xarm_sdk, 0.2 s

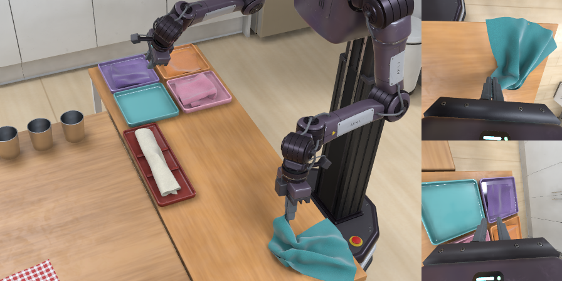R 503 -332 137, 13 -51 -85, -13 -86 49, 22. L 380 378 74, 8 15 -99, 12 98 16, 2. Base. Camera 1067 1300 1339, -33 -67 -67, -91 42 3
right.set_servo_cartesian([503.4, -331.6, 137.0, 149.9, -10.1, -2.5])
right.set_gripper_position(166)
left.set_servo_cartesian([380.3, 378.4, 74.1, 170.6, 3.3, 172.7])
left.set_gripper_position(15)
base.move(0.0, 0.0, 0.0)

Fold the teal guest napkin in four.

right.set_servo_cartesian([503.8, -331.4, 136.7, 149.9, -10.1, -2.5])
left.set_servo_cartesian([386.9, 365.6, 93.6, 168.1, 3.1, 165.0])
left.set_gripper_position(30)
base.move(-0.1, 0.0, 0.0)
